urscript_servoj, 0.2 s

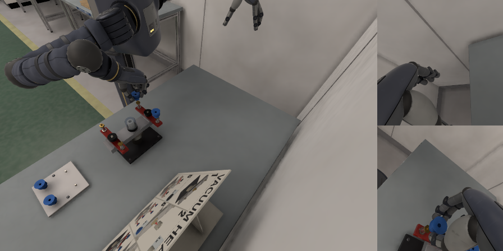R joints 108 130 -85 129 124 -91 -53, 209 -417 166, 0 0 -100, 52 85 0, 19, tips 15 28 124, 24 62 125, 6 61 125, -11 43 56, -22 42 51. L joints 111 4 -79 85 -107 98 -102, 523 -84 313, 0 0 -100, -100 0 0, 96, tips 15 12 123, 21 -106 124, 4 -106 125, -13 -107 122, -28 -104 102. Torso joints 622. Base. Camera 487 -830 587, -12 61 -78, 97 23 3
servoj([1.8880, 2.2745, -1.4769, 2.2587, 2.1688, -1.5905, -0.9232]) # right
rq_move(205) # right
set_thumb([0.015, 0.028, 0.124]) # right
set_index([0.024, 0.062, 0.125]) # right
set_middle([0.006, 0.061, 0.125]) # right
set_ring([-0.011, 0.043, 0.056]) # right
set_little([-0.022, 0.042, 0.051]) # right
servoj([1.9430, 0.0688, -1.3729, 1.4799, -1.8616, 1.7179, -1.7787]) # left
rq_move(0) # left
set_thumb([0.015, 0.012, 0.123]) # left
set_index([0.021, -0.106, 0.124]) # left
set_middle([0.004, -0.106, 0.125]) # left
set_ring([-0.013, -0.107, 0.122]) # left
set_little([-0.028, -0.104, 0.102]) # left
set_torso([0.622])
set_base([0.000, 0.000, 0.0000])

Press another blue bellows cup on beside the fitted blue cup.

servoj([1.8874, 2.2759, -1.4800, 2.2587, 2.1671, -1.5892, -0.9261]) # right
rq_move(245) # right
set_thumb([0.018, 0.056, 0.114]) # right
set_index([0.022, 0.048, 0.120]) # right
set_middle([0.005, 0.049, 0.118]) # right
set_ring([-0.010, 0.042, 0.056]) # right
set_little([-0.021, 0.042, 0.050]) # right
set_base([0.000, 0.000, 0.0002])
